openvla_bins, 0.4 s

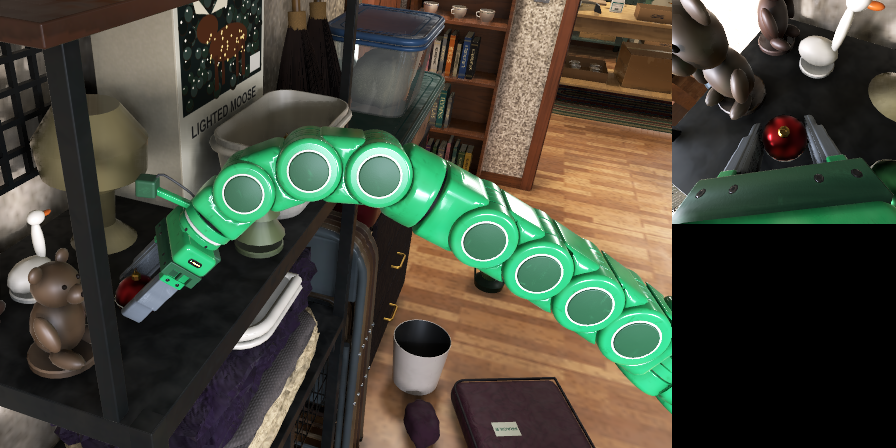R -263 91 805, -72 66 21, -30 -58 76, 56. Camera 1734, 7 -86 -50

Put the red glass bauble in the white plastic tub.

139 106 118 128 128 128 145
